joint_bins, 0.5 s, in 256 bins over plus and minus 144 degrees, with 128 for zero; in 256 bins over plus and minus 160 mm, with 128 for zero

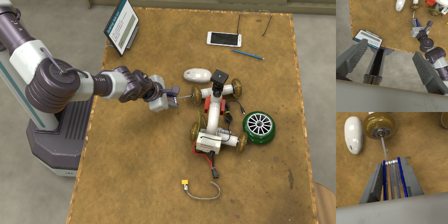R joints 70 48 -115 91 -14 -15 -70, 568 -231 841, 47 31 -83, 25 -94 -22, 36. L joints 146 -15 -140 76 -30 66 -166, 510 -71 1291, 0 0 -100, 0 -100 0, 104. Torso joints 836. Camera 629 -891 1896, -6 50 -86, 100 8 -2

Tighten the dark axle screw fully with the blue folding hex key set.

117 127 136 107 138 165 136 0 128 128 128 128 128 128 128 255 128
